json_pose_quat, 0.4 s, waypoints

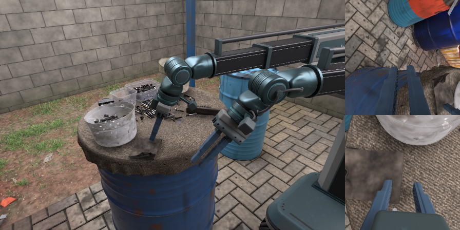R 824 -403 30, 26 -27 -93, -71 -71 1, 32. L 825 -172 70, 59 -27 -76, 52 -60 61, 13. Camera 1101 129 439, -48 -72 -50, -81 58 -5
{"right": {"position": [0.824, -0.403, 0.030], "rotation": [0.078, 0.907, -0.375, 0.175], "gripper": 0.032}, "left": {"position": [0.825, -0.172, 0.070], "rotation": [0.254, 0.862, 0.369, 0.235], "gripper": 0.013}}

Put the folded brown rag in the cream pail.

{"right": {"position": [0.837, -0.402, 0.015], "rotation": [0.032, 0.922, -0.381, 0.067]}, "left": {"position": [0.825, -0.173, 0.070], "rotation": [0.255, 0.864, 0.369, 0.228]}}
